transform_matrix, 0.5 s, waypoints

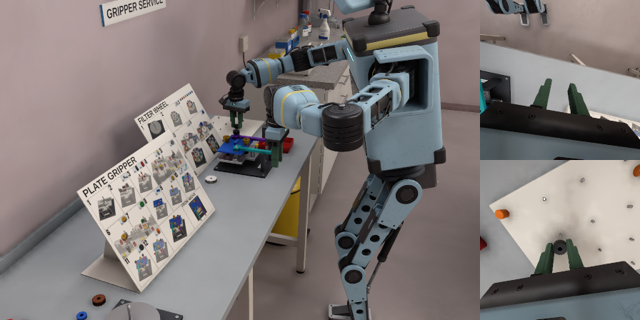R 543 -354 35, 0 0 -100, 91 -42 0, 25. L 352 272 173, 0 0 -100, 25 97 0, 33. Base. Camera 336 1596 828, 9 -89 -44, -100 -9 -1
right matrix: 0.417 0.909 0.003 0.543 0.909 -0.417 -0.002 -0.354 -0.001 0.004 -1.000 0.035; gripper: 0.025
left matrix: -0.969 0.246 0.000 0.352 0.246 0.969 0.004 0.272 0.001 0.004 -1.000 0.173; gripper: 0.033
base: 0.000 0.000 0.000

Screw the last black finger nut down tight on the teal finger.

right matrix: 0.265 0.964 0.000 0.541 0.964 -0.265 0.002 -0.334 0.002 -0.001 -1.000 0.125; gripper: 0.000
left matrix: -0.969 0.248 -0.004 0.353 0.248 0.969 0.012 0.272 0.007 0.010 -1.000 0.173
